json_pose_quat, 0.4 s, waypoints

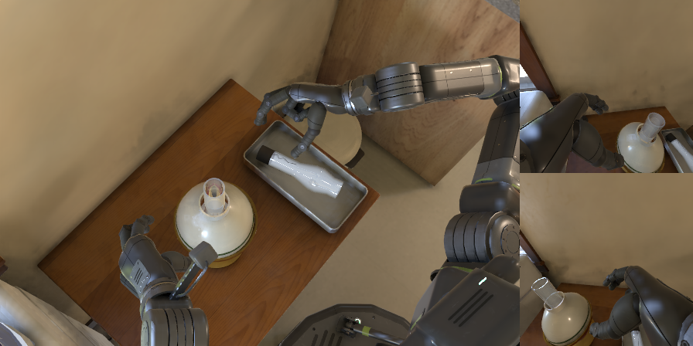R 438 -278 1029, 29 65 -71, 92 -39 2, 69, tips 15 4 125, 24 89 125, 7 89 125, -10 40 66, -21 39 59. L 518 -21 1066, -9 -57 -82, -99 14 1, 83, tips 15 2 124, 24 -96 125, 6 -96 125, -10 -40 66, -22 -39 60. Camera 351 158 1933, 9 -36 -93, -92 -39 6
{"right": {"position": [0.438, -0.278, 1.029], "rotation": [0.205, -0.767, -0.514, -0.324], "gripper": 0.069, "thumb": [0.015, 0.004, 0.125], "index": [0.024, 0.089, 0.125], "middle": [0.007, 0.089, 0.125], "ring": [-0.010, 0.040, 0.066], "little": [-0.021, 0.039, 0.059]}, "left": {"position": [0.518, -0.021, 1.066], "rotation": [0.232, 0.628, -0.717, 0.194], "gripper": 0.083, "thumb": [0.015, 0.002, 0.124], "index": [0.024, -0.096, 0.125], "middle": [0.006, -0.096, 0.125], "ring": [-0.010, -0.040, 0.066], "little": [-0.022, -0.039, 0.060]}}

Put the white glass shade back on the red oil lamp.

{"done": true}
